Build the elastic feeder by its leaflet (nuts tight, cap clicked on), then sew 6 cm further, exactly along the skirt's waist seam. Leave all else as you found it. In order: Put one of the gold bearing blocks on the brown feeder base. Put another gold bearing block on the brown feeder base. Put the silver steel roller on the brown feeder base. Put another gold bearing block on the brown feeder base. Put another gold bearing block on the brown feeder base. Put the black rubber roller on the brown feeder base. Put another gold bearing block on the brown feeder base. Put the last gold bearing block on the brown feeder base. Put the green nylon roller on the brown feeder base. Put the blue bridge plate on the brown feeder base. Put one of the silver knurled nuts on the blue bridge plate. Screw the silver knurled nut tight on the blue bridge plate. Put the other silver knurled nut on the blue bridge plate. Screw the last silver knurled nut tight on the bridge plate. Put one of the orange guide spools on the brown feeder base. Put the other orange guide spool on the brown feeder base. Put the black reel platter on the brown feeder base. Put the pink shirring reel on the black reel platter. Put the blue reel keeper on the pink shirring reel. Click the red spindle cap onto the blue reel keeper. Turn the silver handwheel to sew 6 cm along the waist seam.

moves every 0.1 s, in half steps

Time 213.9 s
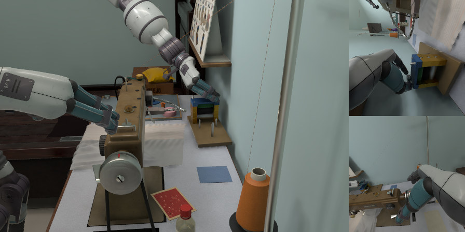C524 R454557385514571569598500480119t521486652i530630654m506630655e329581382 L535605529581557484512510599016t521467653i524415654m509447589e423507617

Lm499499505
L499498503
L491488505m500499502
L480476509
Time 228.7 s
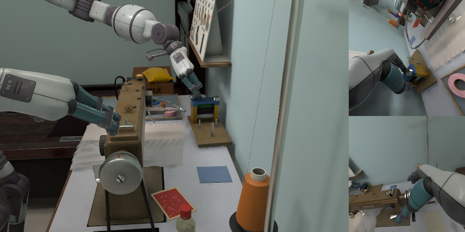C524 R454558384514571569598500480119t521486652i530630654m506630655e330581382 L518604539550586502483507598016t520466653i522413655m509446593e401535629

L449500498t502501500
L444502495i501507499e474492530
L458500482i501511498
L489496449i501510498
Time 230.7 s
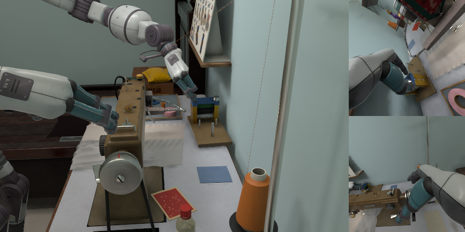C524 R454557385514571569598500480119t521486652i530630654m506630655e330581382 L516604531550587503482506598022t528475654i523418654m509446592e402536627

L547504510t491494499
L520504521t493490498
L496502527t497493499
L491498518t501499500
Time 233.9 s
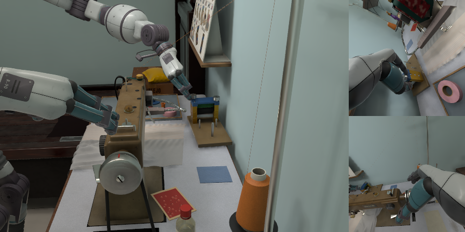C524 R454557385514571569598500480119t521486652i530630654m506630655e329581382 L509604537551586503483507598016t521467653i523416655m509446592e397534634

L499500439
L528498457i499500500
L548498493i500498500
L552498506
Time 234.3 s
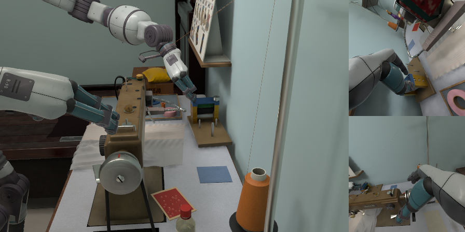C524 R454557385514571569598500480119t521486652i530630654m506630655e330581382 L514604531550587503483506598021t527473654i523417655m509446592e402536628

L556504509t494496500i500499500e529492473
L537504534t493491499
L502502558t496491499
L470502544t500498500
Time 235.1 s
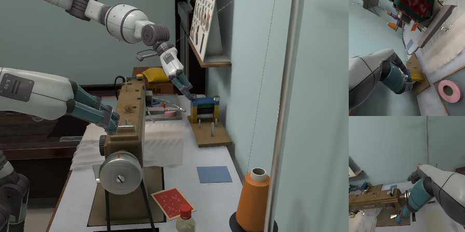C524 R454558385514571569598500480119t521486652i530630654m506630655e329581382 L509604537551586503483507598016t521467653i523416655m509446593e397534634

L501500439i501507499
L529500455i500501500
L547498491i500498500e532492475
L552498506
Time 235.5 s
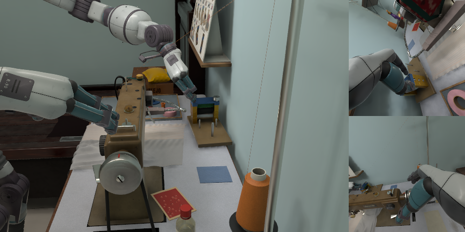C524 R454557385514571569598500480119t521486652i530630654m506630655e330581382 L515604531550587503483506598021t528473654i523418655m509446592e402536628

L556502505t492496500
L535502511t492490499
L506500523t496490498
L493498523t499496499
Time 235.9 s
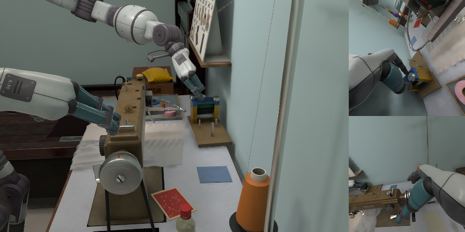C524 R455558384514571569598500480119t521486652i530630654m506630655e329581382 L521604534550586503483507598014t519465653i523416655m509446593e405535626

Lt501501500
Lt502502501
hold
Lt501501500
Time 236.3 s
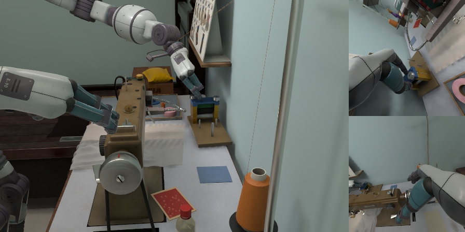C524 R454557385514571569598500480119t521486652i530630654m506630655e329581382 L520604535550586502483507598015t521467653i523416655m509446593e404535627

hold
L499498511
L499498530
L489498529
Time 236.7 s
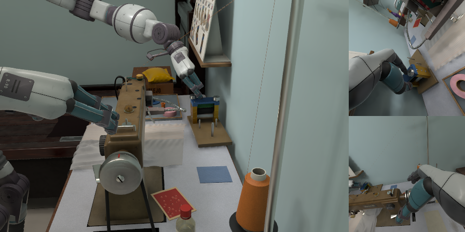C524 R454557385514571569598500480119t521486652i530630654m506630655e329581382 L520604539550586503483507598016t521467653i523417655m509446593e403534628

L468502506
L453502492
L443502494
L456500481i501509499e487496513
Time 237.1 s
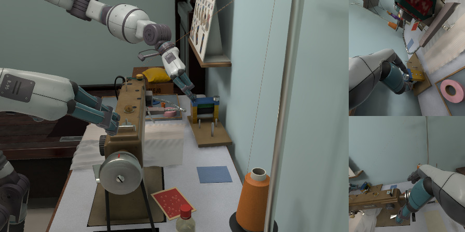C524 R454558384514571569598500480119t521486652i530630654m506630655e329581382 L511604537550586503483507598018t521467653i522412655m509446592e398534633

L481498447i501509498
L512498441i500504499
L534506476i500499500
L551502502
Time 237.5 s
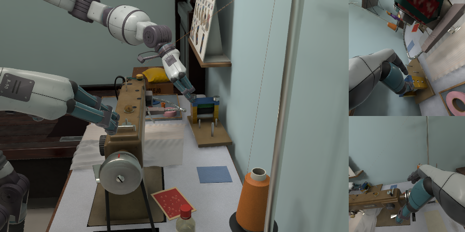C524 R454558385514571569598500480119t521486652i530630654m506630655e329581382 L513604529550587503483506598017t528469653i523418654m509446592e402536628

L558498504t496499500
L552502510
L528504520t490488498
L492504521498492501500t495490498
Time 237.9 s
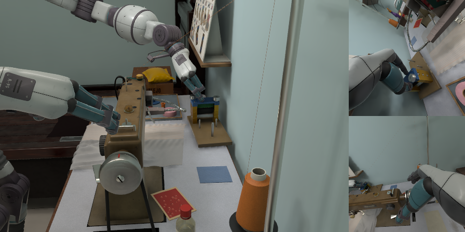C524 R455558385514571569598500480119t521486652i530630654m506630655e329581382 L521604533550587503482507598016t519467653i523416655m509446593e405535625

L466500511496476499500t500498499e458534520
L464500499497466499500t503501500e456552506
L482500497499462498500t503502501
L499500496499470498500
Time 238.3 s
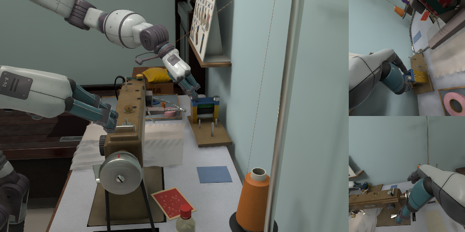C524 R454557385514571569598500480119t521486652i530630654m506630655e329581382 L515604534548587513459509591016t521467653i523416655m509446593e398543626

hold
hold
L500498500
hold
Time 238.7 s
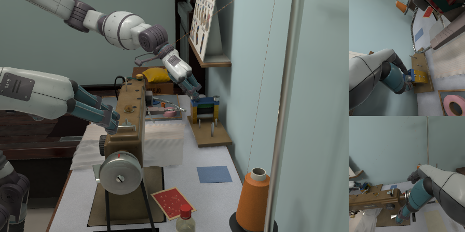C524 R454557385514571569598500480119t521486652i530630654m506630655e329581382 L515604534548587514456509590016t521467653i523416655m509446592e397545626

hold
L500500500
L501500502t500498500i500501500
Lt500494500i500504500
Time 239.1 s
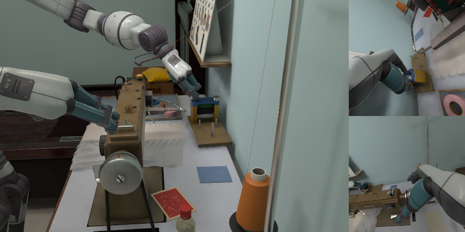C524 R454558385514571569598500480119t521486652i530630654m506630655e329581382 L515604534548586514456509590014t521466653i523417655m509446592e396545626

L501498502
Lt500499500i500504500
Li500504500
Li501504500
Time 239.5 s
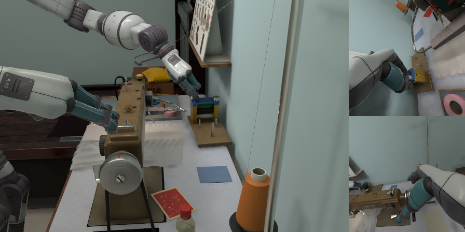C524 R454557385514571569598500480119t521486652i530630654m506630655e329581382 L515604534548586514456509590011t521465654i523421655m509446592e396545626

Lt500494499i500503499
Lt501487497i501507498m500500497
Lt502482495i502513496m500501496
Lt501482495i502514496m500500496
Li502515495m500500496
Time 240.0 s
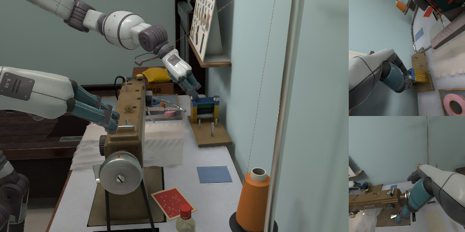C524 R454557385514571569598500480119t521486652i530630654m506630655e329581382 L516604534548586515456509590007t522462653i523422655m509446589e396545626

Lm500500496
Lt502483495m500500496
Lm500500496
hold
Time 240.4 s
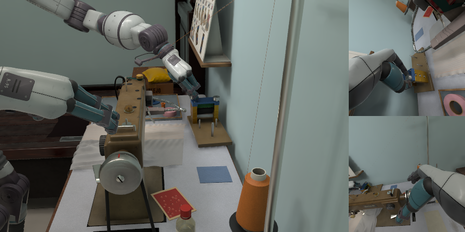C524 R454557385514571569598500480119t521486652i530630654m506630655e329581382 L516604534548586515456509590007t521462653i524423654m509446584e396545626

Li502514496m500500496
hold
hold
L499498498m500498498
hold
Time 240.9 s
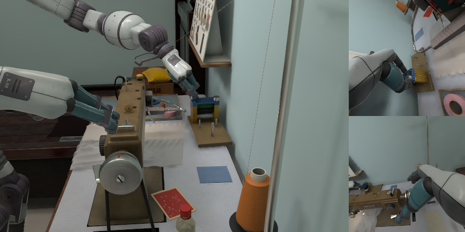C524 R454557385514571569598500480119t521486652i530630654m506630655e329581382 L516604534548586515456509590008t521462653i524423654m509445579e396545626

hold
L497500499500514500500
L498500501500528500500
L499500503500534500500
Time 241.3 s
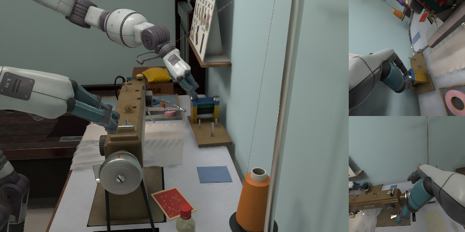C524 R454557385514571569598500480119t521486652i530630654m506630655e329581382 L515604534550586508469509595008t521462653i524423654m509444578e398541628

L499500503501534502500
L499500503501534502500
L499500503499534503500
L499500504499534503500
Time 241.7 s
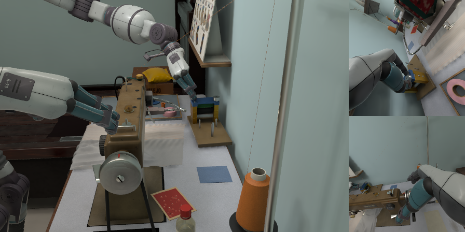C524 R454558385514571569598500480119t521486652i530630654m506630655e329581382 L515604534550586496494509599008t521462653i524423654m509444578e401535629

L499498504500536500500
L501498502500534500500
L501498502500530500500e515504482
L500498500500518500500
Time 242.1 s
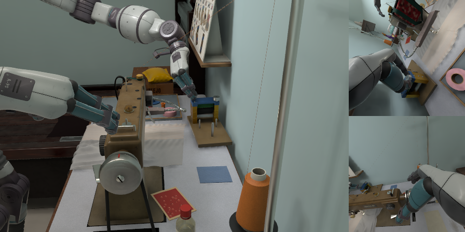C524 R454558385514571569598500480119t521486652i530630654m506630655e329581382 L516604535548586484517509598008t521462653i523423655m509444578e403537626

hold
L499498498501502502500
hold
hold
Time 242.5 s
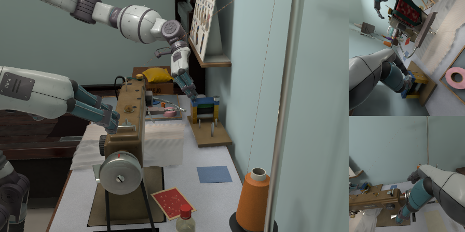C524 R454557385514571569598500480119t521486652i530630654m506630655e329581382 L515604534547587483519509598008t521462653i524423655m509444578e404537625

Lt502487497i501511497
Lt501496499i501504499
Lt500501500i500499500
hold
Li500499500
Lt500500499i499499500
Lt500502500i499497500
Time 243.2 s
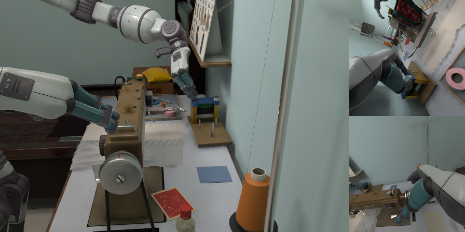C524 R454557385514571569598500480119t521486652i530630654m506630655e329581382 L515604534547587483519509598012t521465653i523421655m509444578e404537625

Lt500503500i499497500
hold
Li500499500m500501503
L500500500500496500500t501500500i500499500m500502508
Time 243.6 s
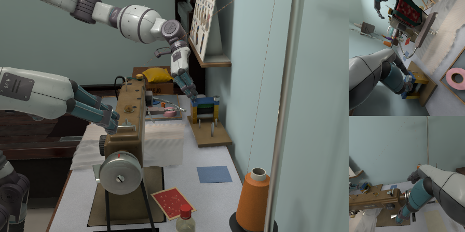C524 R454557385514571569598500480119t521486652i530630654m506630655e329581382 L515604534547587483518509598016t521468653i523418655m509445580e404537625

L500502500500482500500i500499500m500502509e496482518
L499502498500466500500i500499500m500503506
L497498499500458500500m500500506
L497500497499456498500m500498504e487492517
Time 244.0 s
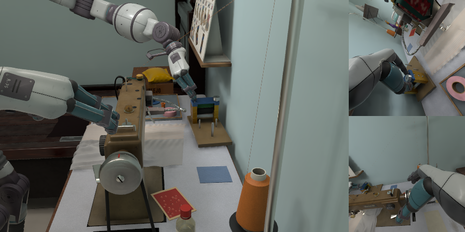C524 R454557385514571569598500480119t521486652i530630654m506630655e329581382 L515604535549587496493509599015t522468653i523417655m509447590e403532629

L498500494499458498500m500499502e480520504
L498502494500458500500m499499502e477540495
L501502496500458500500
L501498497501462497500
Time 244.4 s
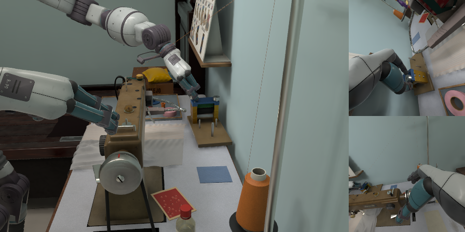C524 R454558385514571569598500480119t521486652i530630654m506630655e329581382 L515604534548587511463509592016t522468653i523417655m508446592e399539628

L501498497501476497500m500500501
L500500500501490497500
hold
hold
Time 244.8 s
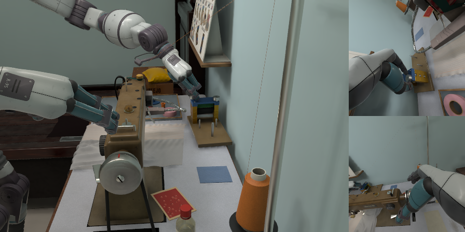C524 R454557385514571569598500480119t521486652i530630654m506630655e329581382 L515604534548586515456509589016t522468653i523417655m508446593e398543627

hold
L499500498
Lt500498500i500501500
Lt500495500i500504500
Lt500495500i500505500
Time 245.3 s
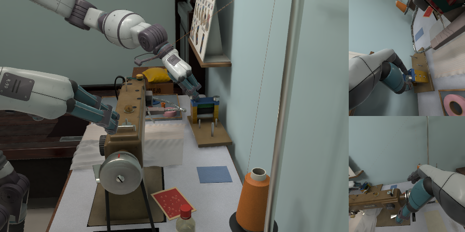C524 R454557385514571569598500480119t521486652i530630654m506630655e329581382 L515604534548586515456509589013t522466653i523418655m508446593e398543627

Lt500499500i501505500
Lt500501500i501505500
Lt500496499i500503499
L500500500t501488497i501508497m500500497
Lt501482495i502514495m500501496
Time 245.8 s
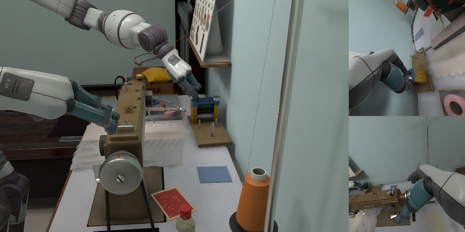C524 R454558385514571569598500480119t521486652i530630654m506630655e329581382 L515604534548586515456509589010t522464653i523422655m508446592e398543627

Lt501482495i502515495m500500496
Lt501484496m500500496
Lm500500496
Li502514496m500500496
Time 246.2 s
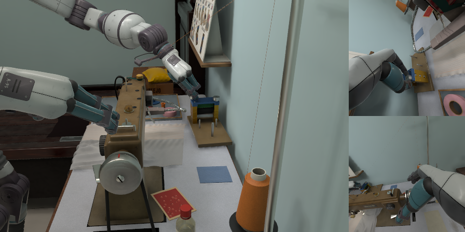C524 R454557385514571569598500480119t521486652i530630654m506630655e329581382 L515604534548586515456509589008t521463653i524423654m508446587e398543627

Lm500500496
L500500500500502500500
L498500501500514500500m500500496
L499500503500528500500
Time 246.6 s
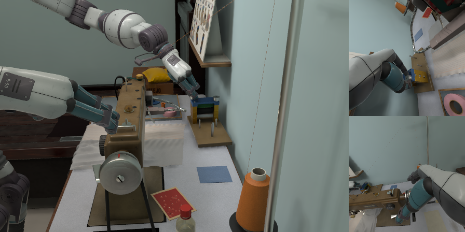C524 R454557385514571569598500480119t521486652i530630654m506630655e329581382 L515604534549586513460509591008t521463653i524423654m509446582e398541627

L499500503500534500500
L499500504499536503500t502484496m500499498
L499500504499536503500
L499500504500534500500
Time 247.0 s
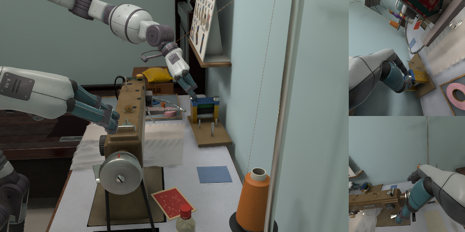C524 R454557385514571569598500480119t521486652i530630654m506630655e329581382 L515604534551586500485509598008t521462653i523423654m509445579e402532630

L501500504500534500500
L501500504499534503500
L501500502499534503500
L500500500500532500500
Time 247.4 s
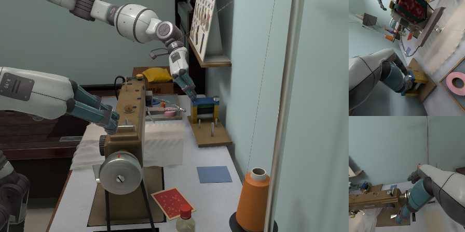C524 R454558385514571569598500480119t521486652i530630654m506630655e329581382 L515604534549586487510509599008t522462653i523423655m509445579e403534627

L500498500500520500500
hold
hold
Lt502488497i502511497
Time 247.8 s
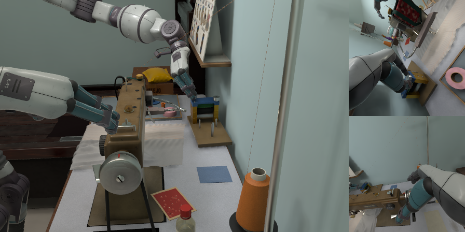C524 R454557385514571569598500480119t521486652i530630654m506630655e329581382 L515604535548586483519509598009t522463653i524422655m509445579e404535625

Lt500496499i500504499
Lt499500500i500499500
Lt499500500
L499500498t500500499i500499500
Lt500500499i500499500
Lt500502500i500497500
Lt500503500
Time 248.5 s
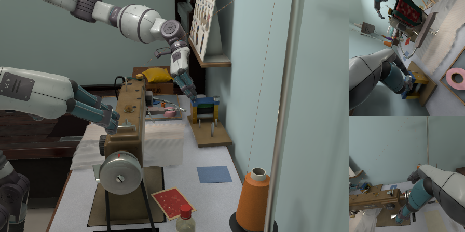C524 R454557385514571569598500480119t521486652i530630654m506630655e329581382 L515604534547586483519509598014t522466653i523419655m509445579e404535625

hold
Lt500501500
L500500500500496500500m500501506e502490506
L500502500500482500500i500499500m500502509e502474518
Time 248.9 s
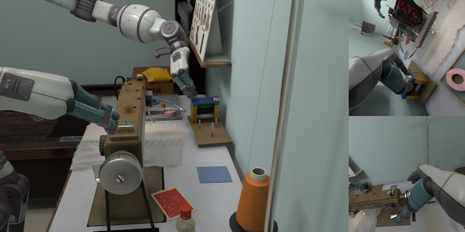C524 R454558385514571569598500480119t521486652i530630654m506630655e329581382 L515604534548586484516509598016t522468653i523418655m509446582e405535626

L500500500500468500500m500502509
L497500499500460500500t500499500m500500506
L497500497500458500500i499499500m500499504e493486517
L499500496500460500500i499499500e485510507
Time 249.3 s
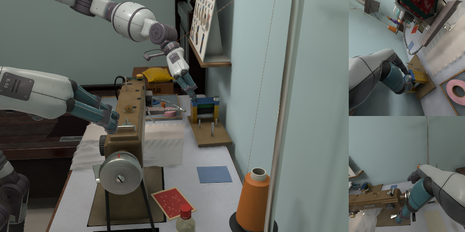C524 R454557385514571569598500480119t521486652i530630654m506630655e329581382 L515604534550587499486509599015t522467653i523417655m509446591e404529630

L500502494499462498500m500499502e480536498
L500500494499460498500
L499500496502460499500
L502498499501470497500m499500501
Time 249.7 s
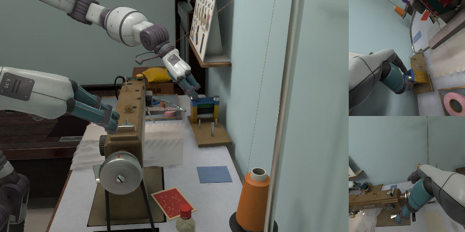C524 R454557385514571569598500480119t521486652i530630654m506630655e329581382 L515604534548587513459509591016t522467653i523416655m509445592e400538629

hold
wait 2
L500500500
hold
hold
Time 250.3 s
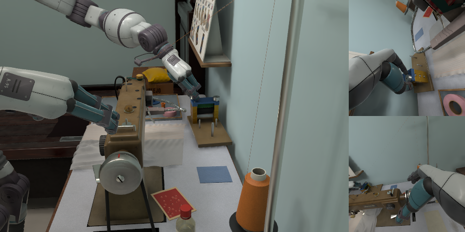C524 R454557385514571569598500480119t521486652i530630654m506630655e329581382 L515604534548586515456509590016t522467653i523416655m508446593e399540628

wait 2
Lt499496500i500503500
Lt500495500i501504500
L502498499t500495500i501505500
Lt500500499i500505500
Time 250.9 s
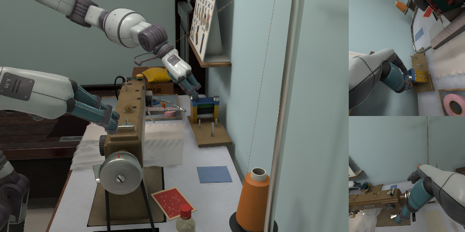C524 R454557385514571569598500480119t521486652i530630654m506630655e329581382 L515604534548586515456509590011t522464654i524420655m508446593e399540628

L500500500t500498500i500501500
L500500500t500491498i500505498m500500499
Lt501485496i502511496m500501496
Lt501482495i502515496
Lm500500496
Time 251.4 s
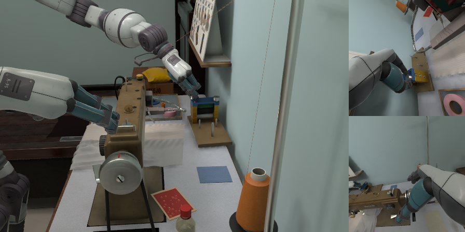C524 R454557385514571569598500480119t521486652i530630654m506630655e329581382 L515604534548586515456509590008t521462653i523422654m508446589e399540628

Lm500500496
Lm500500496
Lm500500496
hold
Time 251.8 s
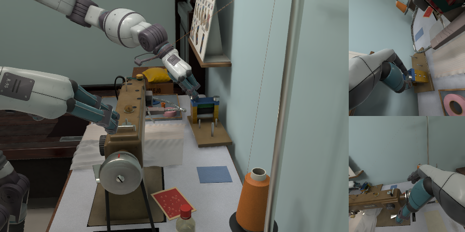C524 R454557385514571569598500480119t521486652i530630654m506630655e329581382 L515604534548586515456509590008t521463653i523422655m509446584e399540628

L500500500500508500500m500500496
L498500501500522500500
L499500503500532500500m500499497
L501500502501534502500
